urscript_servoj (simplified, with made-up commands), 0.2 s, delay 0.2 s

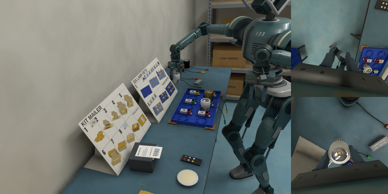R joints 77 73 -95 96 -96 73 -77, 429 -417 893, 1 0 -100, -98 -21 -1, 58. L joints 72 85 -59 132 -83 100 92, 310 335 1058, 0 0 -100, 70 -71 0, 39. Torso joints 438. Base. Camera 968 1135 1605, -16 -87 -47, -97 23 -10
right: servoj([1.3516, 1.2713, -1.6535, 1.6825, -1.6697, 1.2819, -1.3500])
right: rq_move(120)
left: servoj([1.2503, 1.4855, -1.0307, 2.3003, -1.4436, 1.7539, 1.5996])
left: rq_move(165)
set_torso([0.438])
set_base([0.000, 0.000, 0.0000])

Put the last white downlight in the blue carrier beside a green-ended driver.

right: servoj([1.4487, 1.3808, -1.5715, 1.8990, -1.6271, 1.4652, -1.2574])
right: rq_move(134)
set_base([0.000, 0.000, -0.0003])
